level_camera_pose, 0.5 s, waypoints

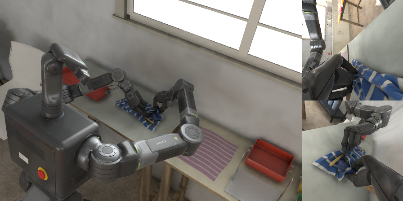R 113 937 1049, 5 99 10, -87 0 49, 3, tips 20 41 124, 28 61 127, 7 57 127, -10 43 56, -22 42 51. L 24 937 1033, 65 75 10, -15 0 99, 0, tips 14 -40 125, 24 -49 125, 7 -51 128, -10 -43 56, -22 -41 51. Base. Camera 1757, 4 64 77, 100 -7 0
R528734512505599510413500549003t500500500i500500500m500500500r500500500l500500500 L506734508565575510485500599000t500500500i500500500m500500500r500500500l500500500 B500500500

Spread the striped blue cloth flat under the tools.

R529734513505599510413500549000t502536479i490473488m497477487l501499500 L506734508565576510485500599000t507457474i492520489m496524483l501501501 B500499500
